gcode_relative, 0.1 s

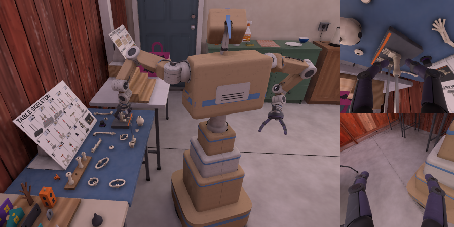R -113 -325 54, -65 56 -51, 74 62 -26, 126, tips 0 -74 146, 0 74 147. L 281 556 78, 44 12 -89, -31 95 -2, 36, tips 0 26 146, 0 -26 146. Base. Camera -1024 586 881, 82 -23 -53, -27 -96 -1

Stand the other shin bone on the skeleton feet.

T2 G91 G1 X-12.8 Y2.6 Z0.7 A-0.1 B0.2 C-6.9 S36.2
